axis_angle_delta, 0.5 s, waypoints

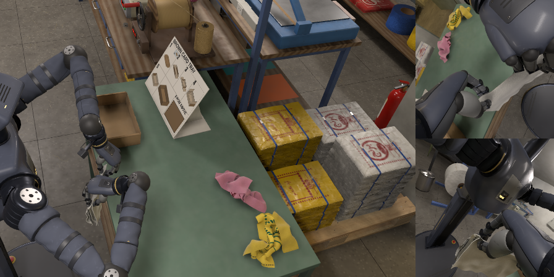R 267 -174 1028, -29 22 -93, -73 58 36, 0, tips 14 33 125, 24 48 125, 8 49 126, -10 43 56, -22 41 51. L 352 -63 1027, -25 21 -95, -74 58 33, 0, tips 16 -40 123, 23 -55 125, 7 -55 125, -11 -43 56, -22 -42 51. Base. Camera 94 -1058 2270, 40 57 -72, 87 -47 11

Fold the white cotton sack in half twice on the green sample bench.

right position: 0.1 0.1 0.1; rotation: -0.37 0.37 -0.85 0.3; gripper: 0.0; thumb: 0.3 2.5 -0.9; index: -0.4 -1.1 -0.5; middle: -0.4 -1.2 -0.8; ring: 0.0 0.0 0.0; little: 0.0 0.0 0.0
left position: 0.0 0.0 0.0; rotation: -0.33 0.04 -0.94 0.5; gripper: 0.0; thumb: 0.2 -1.9 -0.8; index: -0.1 1.0 -0.4; middle: -0.1 1.0 -0.5; ring: 0.1 0.0 -0.1; little: 0.0 0.0 0.0
base: 0.0 0.0 15.8
